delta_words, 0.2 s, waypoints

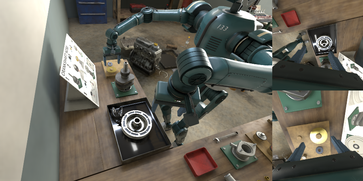R -110 608 880, 0 100 -1, -91 -1 -41, 88. L 140 366 289, 2 98 21, -100 0 10, 76. Base. Camera 699, 7 70 71, 99 -11 0

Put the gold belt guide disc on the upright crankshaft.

R left 3 down 35 near 1 open 1 L right 1 cw 1 B500500500
